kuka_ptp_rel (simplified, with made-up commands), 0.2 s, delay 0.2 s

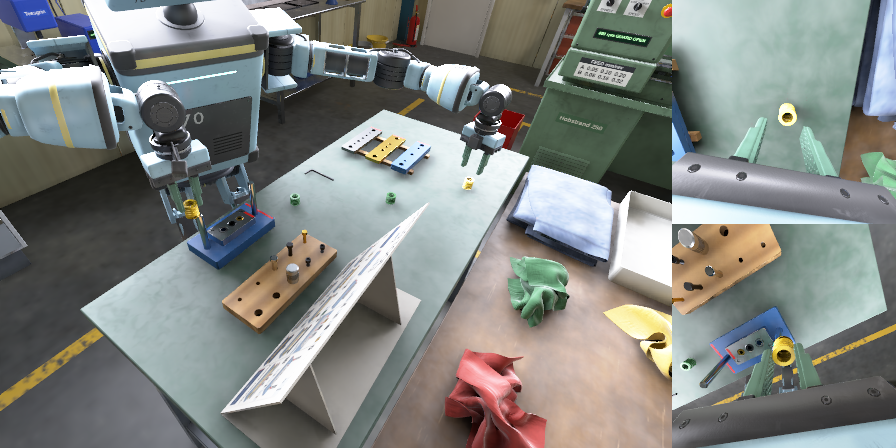R joints 130 40 -102 126 -77 82 79, 371 -141 181, 0 0 -100, 8 -100 0, 27. L joints 98 62 -77 43 84 -87 -105, 507 660 78, 0 0 -100, 100 8 0, 46. Torso joints 459. Base. Camera 1017 -244 660, -59 45 -67, 57 82 4

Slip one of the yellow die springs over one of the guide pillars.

R: PTP_REL {A1 -0.63, A2 -0.58, A3 -0.46, A4 0.41, A5 -1.12, A6 -0.41, A7 0.55}
R: GRIP(0.3)
L: PTP_REL {A1 -0.03, A2 -0.01, A3 0.01, A4 -0.14, A5 0.04, A6 0.03, A7 -0.13}
